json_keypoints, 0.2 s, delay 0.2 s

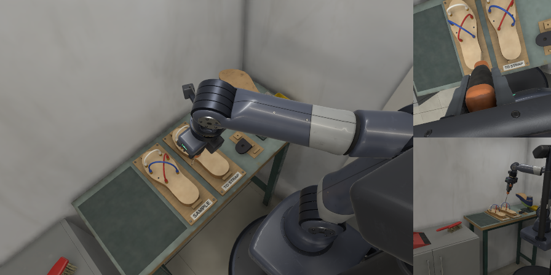R 358 148 297, 30 0 -95, -1 -100 -1, 29. Base. Camera 56 363 884, 43 -35 -83, -70 -71 -7
{"arm": {"points": [321.8, 148.0, 411.0, 358.4, 173.0, 296.8, 357.9, 123.8, 296.5]}, "base": [0.0, 0.0, 0.000]}

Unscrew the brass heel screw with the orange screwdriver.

{"arm": {"points": [333.4, 85.6, 434.2, 360.5, 95.1, 317.3, 360.2, 75.1, 317.3]}}
